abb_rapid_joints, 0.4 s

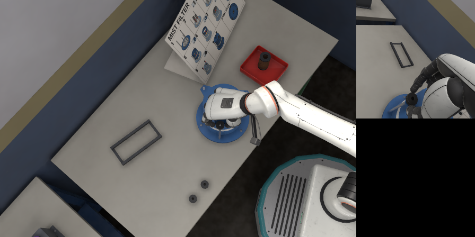R joints 17 -11 109 1 55 -41, 562 -86 1054, 0 0 -100, 100 3 0, 16, tips 17 41 176, 27 93 178, 9 63 99, -14 59 87, -30 57 79. Torso joints 390. Camera 474 298 2308, 18 -27 -95, -95 -29 -9
MoveAbsJ [17.0,-10.6,108.9,1.2,54.9,-40.6], vmax, fine, tool0;
g_MoveTo 16.0;
Set_thumb [16.7,40.5,175.8];
Set_index [27.4,92.7,177.8];
Set_middle [8.8,62.9,98.7];
Set_ring [-13.8,59.3,87.5];
Set_little [-30.2,56.9,79.0];
Set_torso [390.3];

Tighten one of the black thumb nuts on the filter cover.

g_MoveTo 0.0;
Set_thumb [6.8,55.3,175.9];
Set_index [37.7,77.9,177.0];
Set_middle [8.8,62.7,97.8];
Set_ring [-13.9,59.3,86.9];
Set_little [-29.9,56.9,79.0];
